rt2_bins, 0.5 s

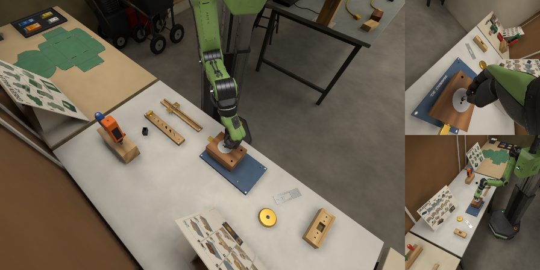R 511 -116 123, 2 -28 -96, 81 57 -15, 0, tips 16 40 124, 24 52 125, 6 53 125, -10 41 62. Base. Camera 901 -270 806, -54 8 -84, 13 99 1

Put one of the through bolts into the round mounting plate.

0 128 128 122 128 128 128 255 128 128 128 128 128 128 128 128 128 128 128 128 128 128 128
